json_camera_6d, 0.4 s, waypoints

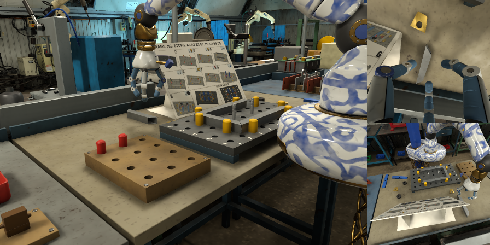R -127 -95 983, -4 93 36, -87 14 -48, 59, tips 0 -37 147, 32 19 146, -32 19 147. Base. Camera 298, -2 -96 -29
{"arm": {"position": [-0.127, -0.095, 0.983], "rotation": [0.496, 0.336, -0.800, -0.867, 0.145, -0.477], "gripper": 0.059, "thumb": [0.000, -0.037, 0.147], "index": [0.032, 0.019, 0.146], "middle": [-0.032, 0.019, 0.147]}, "base": [0.000, 0.000, 0.000]}

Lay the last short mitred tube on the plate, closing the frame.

{"arm": {"position": [-0.155, -0.090, 1.012], "rotation": [0.669, 0.316, -0.673, -0.740, 0.206, -0.640], "gripper": 0.059, "thumb": [0.000, -0.037, 0.147], "index": [0.032, 0.019, 0.146], "middle": [-0.033, 0.020, 0.146]}, "base": [0.000, 0.000, 0.000]}
